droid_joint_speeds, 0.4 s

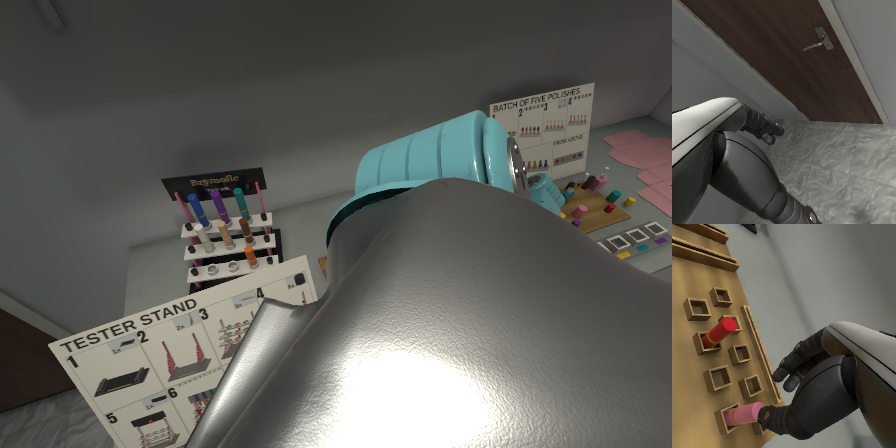R joints -33 19 94 59 72 -72 -93, -97 -679 116, -4 -14 -99, 95 -32 1, 29, tips 15 25 124, 21 69 125, 4 69 125. L joints 75 43 -35 119 61 -115 51, 443 235 552, 0 0 -100, -100 0 0, 96, tips 15 12 123, 21 -106 124, 4 -106 125. Torso joints 497. Base. Head -71 50. Camera 46 -73 750, 21 -61 -76, -95 -32 0

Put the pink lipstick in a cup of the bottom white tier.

[-0.01, 0.03, 0.02, -0.08, 0.00, 0.03, -0.01, 0.69, 0.000, 0.000, 0.000, 0.000, 0.000, 0.000, 0.000, 0.000, 0.000, 0.00, 0.00, 0.00, 0.00, 0.00, 0.00, 0.00, 0.00, 0.000, 0.000, 0.000, 0.000, 0.000, 0.000, 0.000, 0.000, 0.000, 0.000, 0.000, 0.000, 0.000, 0.00, 0.00]
